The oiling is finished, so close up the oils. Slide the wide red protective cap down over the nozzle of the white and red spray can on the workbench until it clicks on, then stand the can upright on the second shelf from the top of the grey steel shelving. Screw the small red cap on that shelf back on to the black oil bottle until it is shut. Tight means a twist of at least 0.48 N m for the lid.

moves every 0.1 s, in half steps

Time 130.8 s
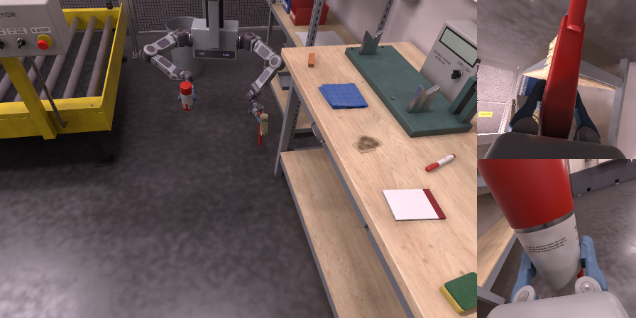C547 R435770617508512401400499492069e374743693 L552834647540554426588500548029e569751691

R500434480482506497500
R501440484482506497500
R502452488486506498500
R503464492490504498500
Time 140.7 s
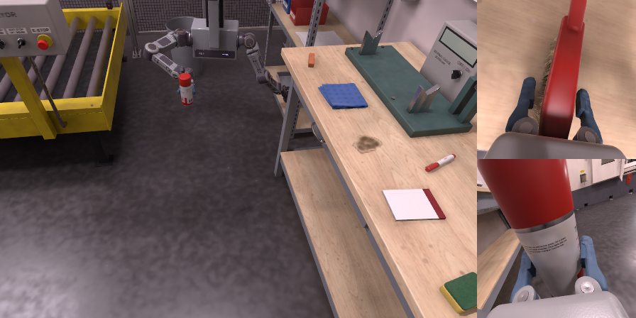C547 R436757614504500400400500496069e377739691 L627881761565575511516500401066e554799727

hold
hold
L498494500
L492480499
L480462497
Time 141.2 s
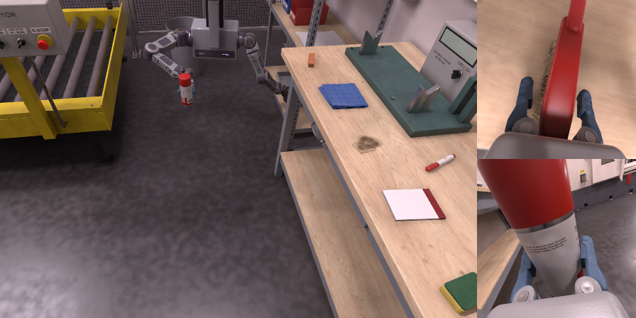C547 R436757614504500400400500496069e377739691 L627880761565575510516500401068e554799725

L468446494
L457444492
L449450489500500502500
L443460490499500504500
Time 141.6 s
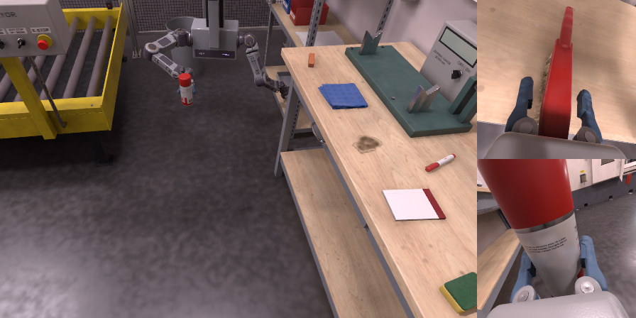C547 R436757613504500400400500496069e377739691 L620871760565575510516500401068e549798714

L435468489499500506500
L429472488499500508500
L423476487499500508500
L419478486499500508500
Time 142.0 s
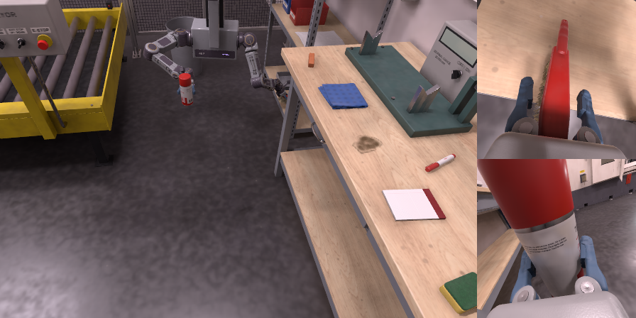C547 R436757614504500400400500496069e377739691 L609866758562578510516500401068e543795706

L415480485499500508500
L411484484499500508500
L411488484499500508500
L413494485498500510500
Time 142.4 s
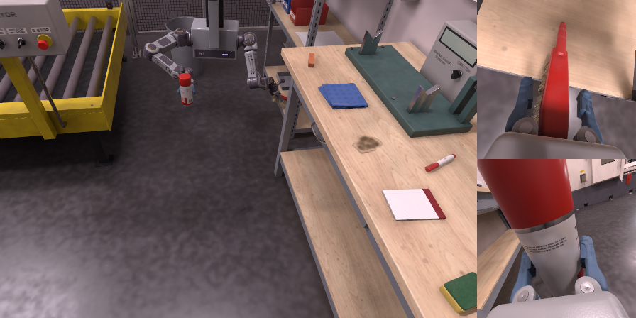C547 R436757614504500400400500496069e377739691 L595862755559580509515500401068e536792699

L417500485498500512500
L419504486498500514500
L420508484500500514500e473484479
L422510482499500516500
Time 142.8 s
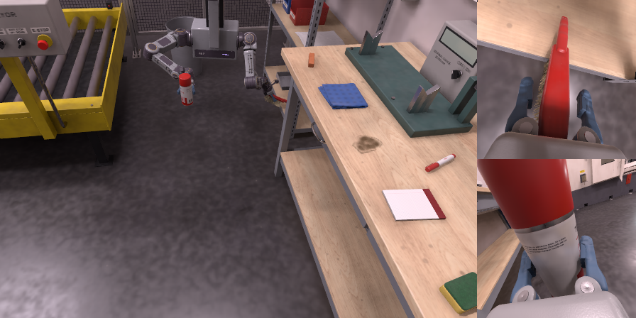C547 R436757614504500400400500496069e377739691 L581863753553584508516500401068e531790696

L422514480497500516500
L425520479497500518500
L424526481497500518500
L426530481497500516500
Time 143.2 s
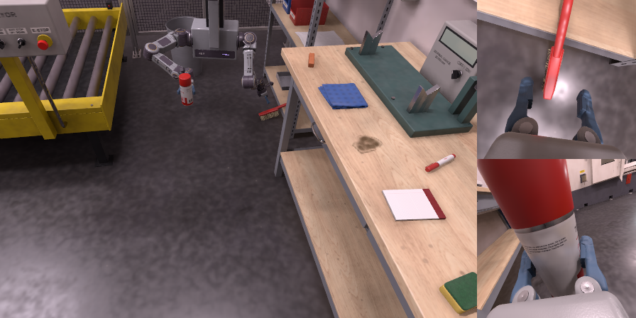C547 R436757614504500400400500496069e377739691 L568866750545589507516500401068e526788693

L430528484498500514500
L440526485498500512500
L453520488498500510500
L469514492
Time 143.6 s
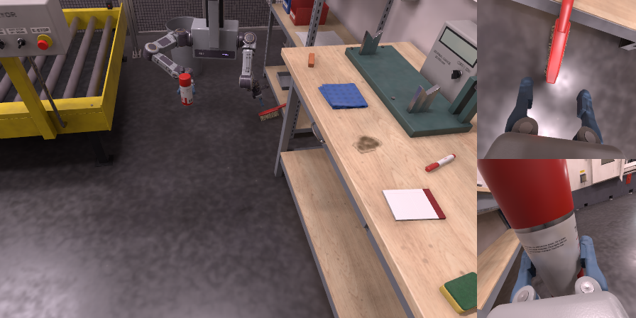C547 R436757614504500400400500496069e377739691 L558870747539592506515500401068e522787693

L485508495499500504500
hold
hold
hold
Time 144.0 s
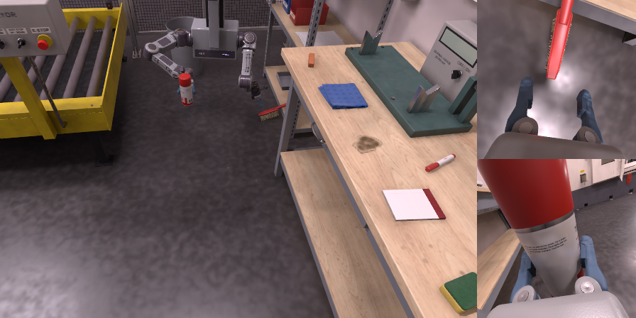C547 R436757614504500400400500496069e377739691 L556871747537593506515500401068e521787693

L506508501501500496500
L512518502502498490500
L521532506503498482500
L530540505504498478500
